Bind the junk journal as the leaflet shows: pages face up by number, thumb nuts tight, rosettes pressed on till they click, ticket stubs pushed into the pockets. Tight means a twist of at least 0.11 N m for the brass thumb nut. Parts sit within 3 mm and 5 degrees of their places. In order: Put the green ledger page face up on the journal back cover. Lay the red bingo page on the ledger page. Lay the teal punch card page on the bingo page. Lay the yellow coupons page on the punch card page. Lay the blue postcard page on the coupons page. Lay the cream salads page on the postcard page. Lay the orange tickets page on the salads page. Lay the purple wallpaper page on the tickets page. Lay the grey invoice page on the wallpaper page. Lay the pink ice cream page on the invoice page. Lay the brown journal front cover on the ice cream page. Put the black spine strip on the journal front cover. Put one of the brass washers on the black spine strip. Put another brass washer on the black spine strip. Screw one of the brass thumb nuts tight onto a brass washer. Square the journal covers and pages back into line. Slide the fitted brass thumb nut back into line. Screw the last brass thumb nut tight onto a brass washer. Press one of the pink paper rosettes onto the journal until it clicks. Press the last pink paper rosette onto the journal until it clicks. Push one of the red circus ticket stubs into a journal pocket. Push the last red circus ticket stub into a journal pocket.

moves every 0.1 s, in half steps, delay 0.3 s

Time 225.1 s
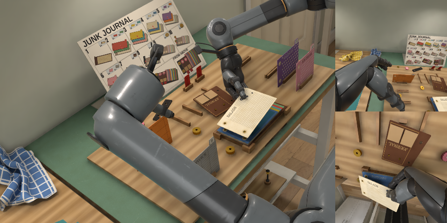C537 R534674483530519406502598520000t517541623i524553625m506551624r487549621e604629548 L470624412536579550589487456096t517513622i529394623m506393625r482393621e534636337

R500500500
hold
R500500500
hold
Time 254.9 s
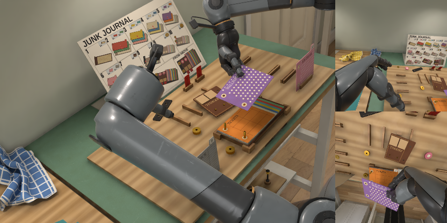C537 R530657483531524408502597525000t517540623i524552625m506551624r487550621e604624529 L470624412536579550589487456096t517513622i529394623m506393625r482393621e538631338

R505540489500500500500
R505536494
R503526498
R502518499
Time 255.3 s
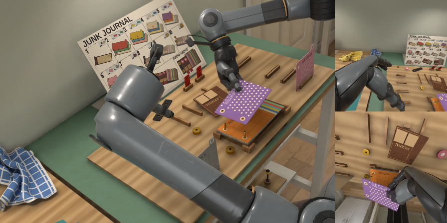C537 R530667480531520407506597522000t517540623i524552625m506551624r487550621e602629527 L470624412536579550589487456096t517513622i529394623m506393625r482393621e538631338

R502512499i498474486m500493497
hold
R501502502
hold
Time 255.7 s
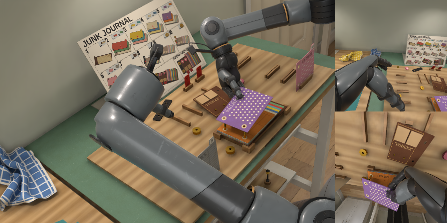C537 R531671479531520407505597523000t517540623i524552625m506551624r487550621e603631527 L470624412536579550589487456096t517513622i529394623m506393625r482393621e538631338

hold
R500498500
R500498500499500498500
Rt507535480r500494497
hold
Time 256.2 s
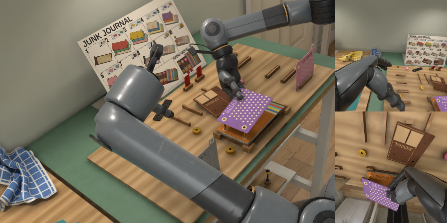C537 R531671479531520407505597523000t517540623i524552625m506551624r487550621e603631527 L470624412536579550589487456096t517513622i529394623m506393625r482393621e538631338

R502502499
R502504499
R502508499503502501500
R502508499504502499500
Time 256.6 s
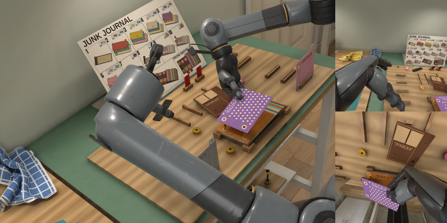C537 R531671479531519407506597522000t517540623i524552625m506551624r487549621e603632527 L470624412536579550589487456096t517513622i529394623m506393625r482393621e538631338

R502506499
hold
hold
hold
